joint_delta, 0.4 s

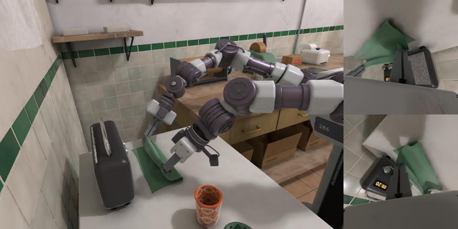R joints -58 138 44 78 -26 10 62, 750 -317 900, 69 22 -69, -72 35 -60, 2. L joints 113 -10 -122 48 -42 17 111, 747 -118 901, 55 -32 -78, 73 63 26, 2. Torso joints 523. Camera 893 324 1303, -33 -84 -43, -92 39 -5

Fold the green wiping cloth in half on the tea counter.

R565449489607466463510498 L542547553646462430548498
